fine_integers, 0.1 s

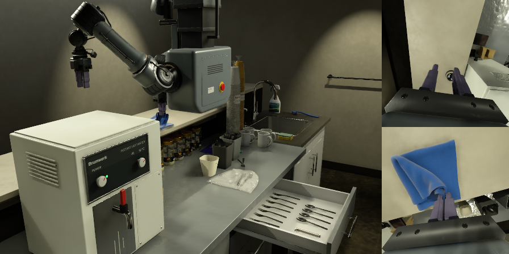R 342 -156 1216, 0 0 -100, -13 -99 0, 6. L 443 289 1432, 0 0 -100, -100 6 0, 36. Base. Camera -846 1318 1667, 54 -80 -27, -83 -56 -2
34207,-15595,121600,31338,-2020,54,621,44269,28929,143161,21525,-22818,8,3614,0,0,0

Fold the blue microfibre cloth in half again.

34275,-15666,121000,31319,-2018,47,369,44271,28908,143179,21538,-22821,0,3614,-8,-2,1
